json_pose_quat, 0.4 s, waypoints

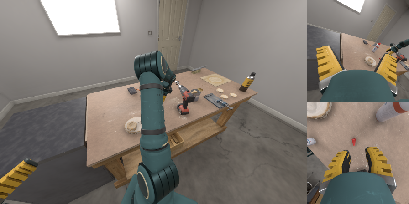R 200 -696 1053, 27 -1 -96, 44 -89 13, 37. L 436 -39 1240, 47 -88 -7, -85 -47 25, 87. Camera 39 -80 1555, 26 -71 -65, -94 -34 0
{"right": {"position": [0.200, -0.696, 1.053], "rotation": [0.035, 0.963, 0.232, 0.130], "gripper": 0.037}, "left": {"position": [0.436, -0.039, 1.240], "rotation": [0.421, 0.669, -0.295, 0.536], "gripper": 0.087}}

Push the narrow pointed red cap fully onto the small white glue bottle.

{"right": {"position": [0.204, -0.689, 0.954], "rotation": [-0.040, 0.959, 0.172, 0.221], "gripper": 0.036}}
